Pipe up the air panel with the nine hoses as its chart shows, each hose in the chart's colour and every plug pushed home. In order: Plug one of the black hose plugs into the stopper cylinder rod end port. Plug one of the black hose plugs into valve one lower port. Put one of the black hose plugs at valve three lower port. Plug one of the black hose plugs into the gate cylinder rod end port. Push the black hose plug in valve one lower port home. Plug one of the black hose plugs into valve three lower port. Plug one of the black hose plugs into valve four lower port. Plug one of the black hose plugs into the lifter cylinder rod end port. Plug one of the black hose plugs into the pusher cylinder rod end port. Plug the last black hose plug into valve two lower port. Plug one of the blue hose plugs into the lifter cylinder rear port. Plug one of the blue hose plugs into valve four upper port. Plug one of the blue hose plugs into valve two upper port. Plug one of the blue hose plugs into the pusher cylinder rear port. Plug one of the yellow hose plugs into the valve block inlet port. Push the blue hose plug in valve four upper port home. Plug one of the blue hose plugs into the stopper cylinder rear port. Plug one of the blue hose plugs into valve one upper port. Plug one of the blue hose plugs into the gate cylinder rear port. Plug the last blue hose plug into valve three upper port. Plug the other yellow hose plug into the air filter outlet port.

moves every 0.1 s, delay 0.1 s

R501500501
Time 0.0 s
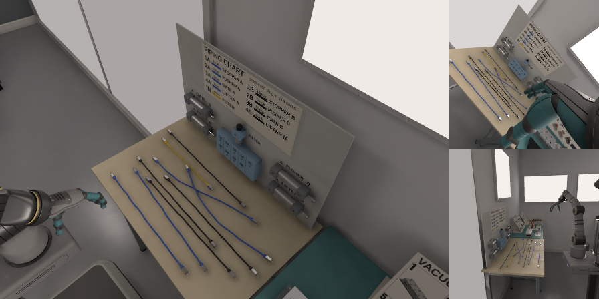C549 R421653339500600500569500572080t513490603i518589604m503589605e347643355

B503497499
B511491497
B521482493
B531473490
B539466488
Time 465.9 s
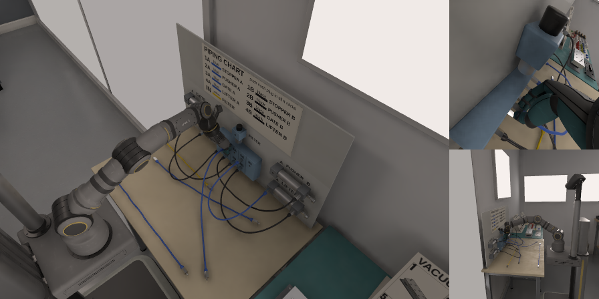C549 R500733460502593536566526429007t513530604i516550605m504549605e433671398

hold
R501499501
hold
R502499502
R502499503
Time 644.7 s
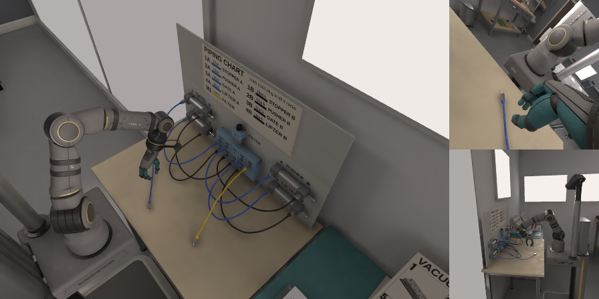C549 R432734425505600501428504431020t513523604i518555605m504556606e388653406

R497511484500523500500e495505508
R497511484500523500500e492509512
R496512484499523500500e489512515
R496512484500523500500e490514516
R496512484500522500500e491514517
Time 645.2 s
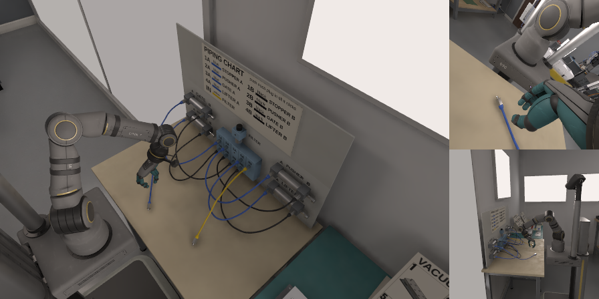C549 R431738419505600499411504454020t513523604i518555605m504556606e386655409

R497512485500521500500e492515517
R496514486500520500500e494515517
R495518488500517500500e495517517
R494522489500515500500i500501500
R494523491500512500500
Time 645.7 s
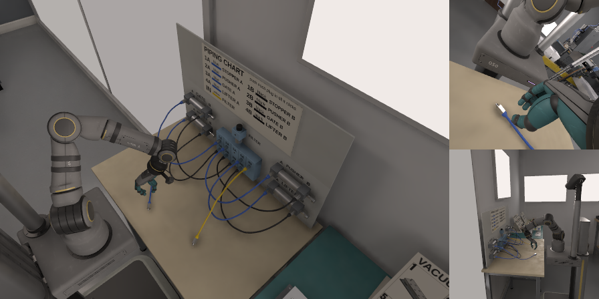C549 R429744413505600498402504482020t513523604i518555605m504556606e383661416

R495522493500509500500
R497517494500507500500
R498512496
R499507498
R499504499500501500500
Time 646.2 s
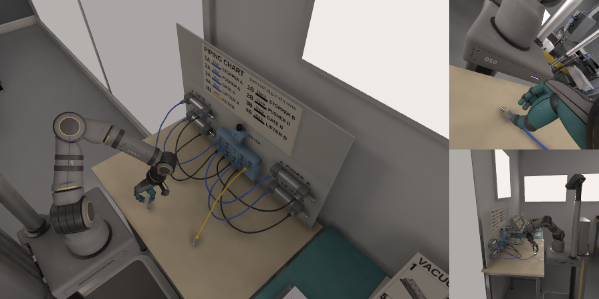C549 R427752411504600497400504495020t513523604i518556605m504556606e385665419

R500501499
hold
hold
R501503500
R501506500
R500511499
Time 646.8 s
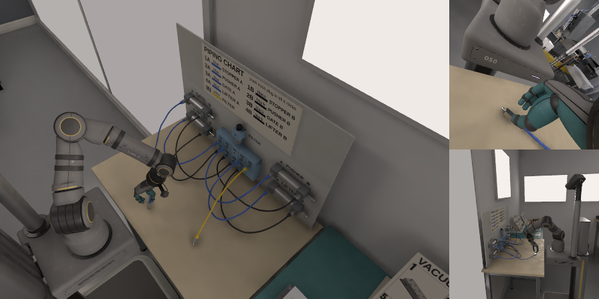C549 R427753410504600497400504496020t513523604i518556605m504556606e385665419

R500514499
R500515499
R500513500
R501512500
R501511500
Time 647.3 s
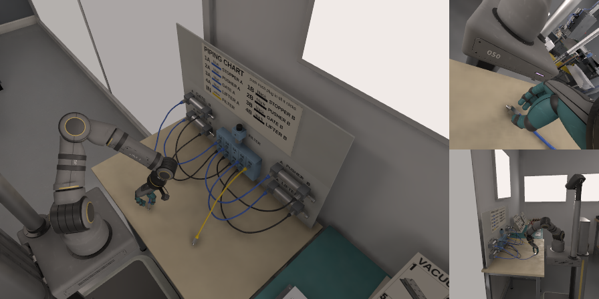C549 R426758410504600497400504496020t513523604i518556605m504556606e386667421

R501509500
R500506500
hold
Rm500501500
hold
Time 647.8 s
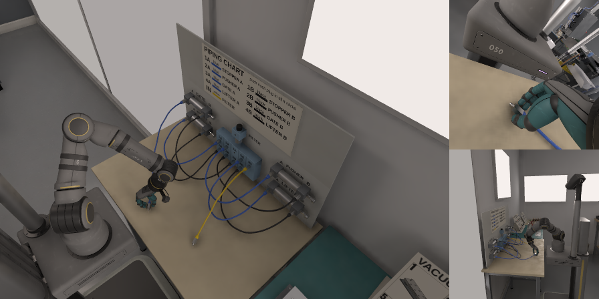C549 R426761410504600497400504496020t513523604i518556605m504555605e387669422

Rt500503500i500496500m500496500
hold
Ri500495500
Rt500503500i500494500m500495500
hold
R502502499t499498500i500493499m500501500
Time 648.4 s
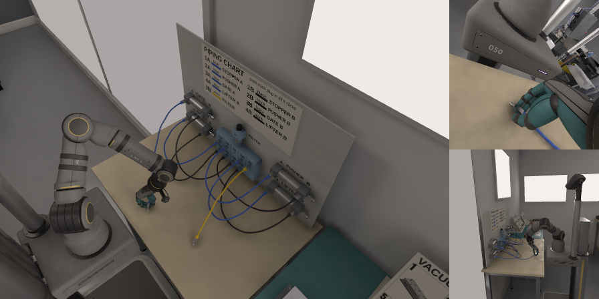C549 R426761410504600497400504496013t513526604i518553606m504551605e387669422

Ri500492499
Rt500502500i500497499m500498500
Rt501510498i500496498m500496499
Rt502515496i499494497m500494498
Rt502515495i499493497
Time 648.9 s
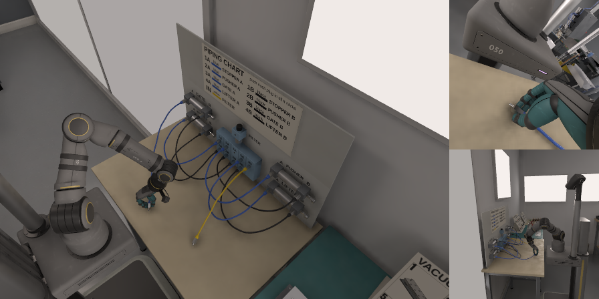C549 R426761410504600497400504496010t513526604i518549605m504549605e388669422

hold
Rt501513496i500492498
hold
R501500500
R501499500
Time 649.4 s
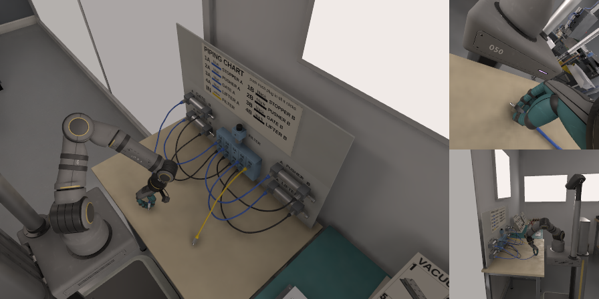C549 R426761410504600497400504496009t513527604i518548605m503549605e388669422

R501497500
R501496499
R501495500
R501494500
R501493500
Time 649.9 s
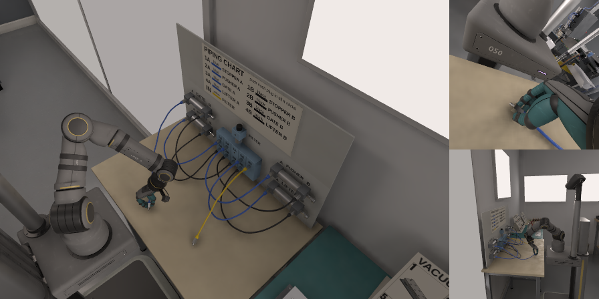C549 R426760410504600497400504496009t513527604i518549606m503549605e387668422

R502492500
R503491500
R503491501
R503492501
R503494500
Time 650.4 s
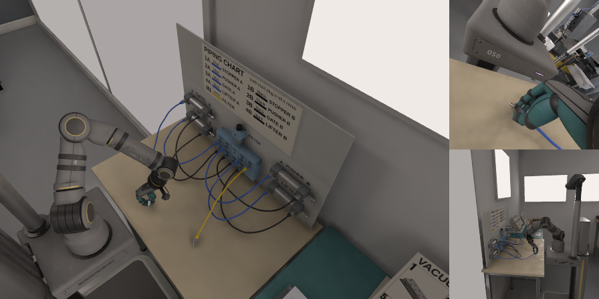C549 R427757411505600497400504496009t513527604i518549606m503549605e386666421

hold
hold
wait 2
R501499500500499500500t503519493i499488495m500493497
R502498500500497500500t503522491i498486494m500492497
R503495499499494500500t503524490i498485493m500491496
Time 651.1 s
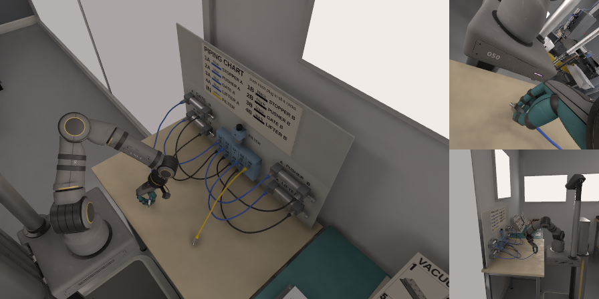C549 R428756411504600497400504495009t513527604i518549606m503549605e386666420

R505493499499492501500
R506491499499490501500m501492497e499502502
R507490499499488502500
R508489499499487502500
R508488499499486502500
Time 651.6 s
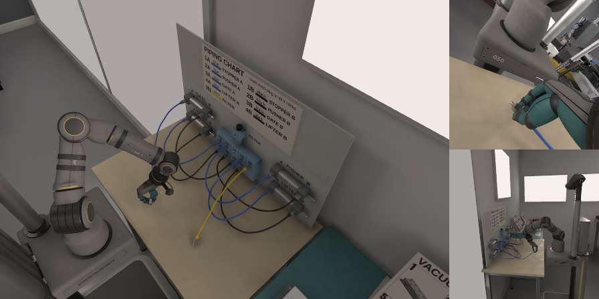C549 R429753411504600496402503482008t514527604i516548605m503548605e386666421

R509487498499486502500
R510487498498485502500
R512486499498484501500
R514485499498483501500
R516483500498482501500
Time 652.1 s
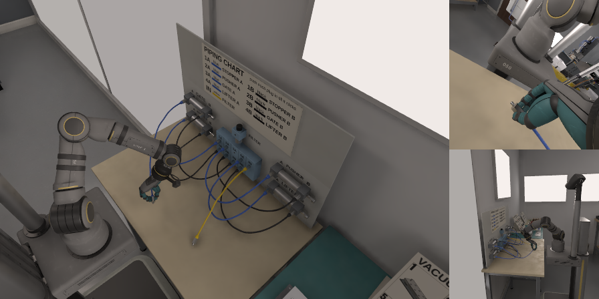C549 R433748410502600495407500462008t514527604i516548605m503548605e386666420

R517482499498481501500t501523490
R518482499497481500500
R518482499497481500500
R518482500497481500500
R518482500498481500500
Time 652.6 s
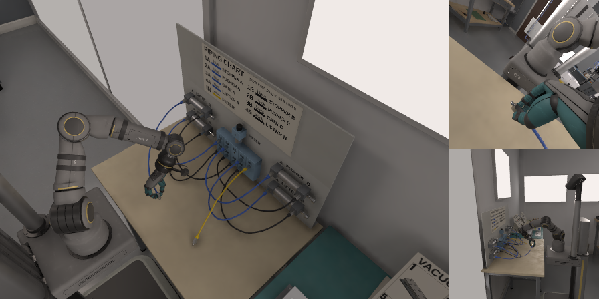C549 R439741410503600492419498442008t514528604i516549605m503548605e387665420

R518482500498481500500
R518482500498481500500
R519483501497481500500
R520484502497481500500t500523491
R521486503497481499500
